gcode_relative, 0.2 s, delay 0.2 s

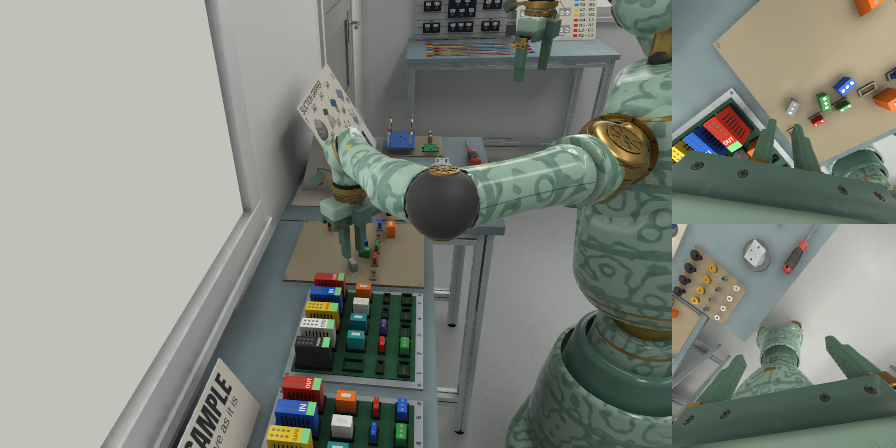R 394 -123 304, 0 0 -100, 0 -100 0, 110. L 453 436 66, -1 0 -100, -19 -98 0, 23. Base. Camera -103 999 621, 62 -58 -53, -71 -70 -6

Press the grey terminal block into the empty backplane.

T2 G91 G1 X1.8 Y-1.4 Z-5.6 A0.0 B0.1 C-2.9 S22.7
